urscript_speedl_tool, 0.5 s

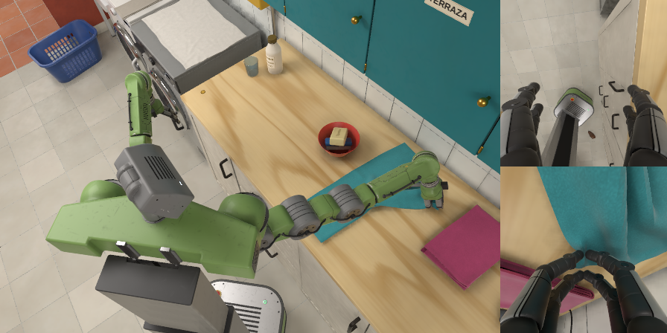R 507 1366 693, 34 94 -7, 27 -2 96, 1, tips 18 -7 148, 18 11 148, -18 5 148, -18 -6 147. L -550 1221 1057, 0 100 0, 90 0 44, 126, tips 18 74 147, 18 -74 147, -18 -74 147, -18 74 147. Camera 1395, -11 83 55, 99 14 0

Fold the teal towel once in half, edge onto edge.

speedl(in_tool([0.026, 0.052, -0.082, -0.28, 0.19, -0.17]), a=5) # right
rq_move(255) # right
set_thumb([0.000, 0.000, 0.000]) # right
set_index([0.000, 0.000, 0.000]) # right
set_middle([0.000, 0.000, 0.000]) # right
set_ring([0.000, 0.000, 0.000]) # right
speedl(in_tool([0.000, -0.001, 0.000, 0.00, 0.00, 0.00]), a=5) # left
rq_move(0) # left
set_thumb([0.000, 0.000, 0.000]) # left
set_index([0.000, 0.000, 0.000]) # left
set_middle([0.000, 0.000, 0.000]) # left
set_ring([0.000, 0.000, 0.000]) # left
